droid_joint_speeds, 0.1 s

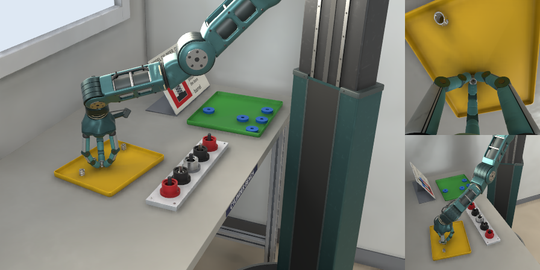R joints 31 37 40 -41 -77 -85, 459 -315 841, 0 0 -100, 44 90 0, 11, tips 0 -12 153, 12 7 153, -13 7 153. Torso joints 781. Base. Camera 1043 892 1576, -55 -71 -45, -79 61 1

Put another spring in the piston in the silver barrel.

[0.00, -0.01, 0.03, 0.00, -0.01, -0.01, 1.00, 0.000, 0.000, 0.000, 0.000, 0.000, 0.000, 0.000, 0.000, 0.000, 0.000, 0.000, 0.000, 0.00]
